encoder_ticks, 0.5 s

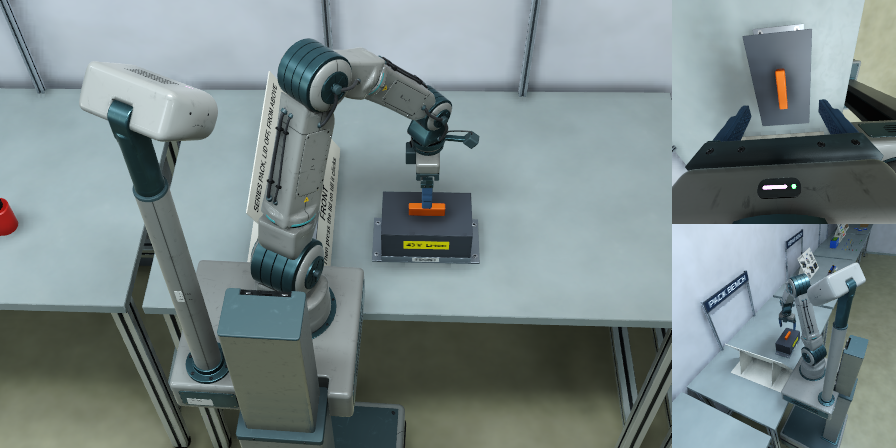R joints 24 15 -18 125 7 40 41, 354 -251 208, 0 -1 -100, -100 -3 0, 99. Torso joints 614. Base. Camera -894 -258 1660, 61 10 -79, 10 -99 -5
2320,2217,1839,3476,2124,2506,2517,99,614,0,0,2048

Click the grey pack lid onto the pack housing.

2295,2105,1823,3424,2068,2666,2567,110,614,0,0,2048
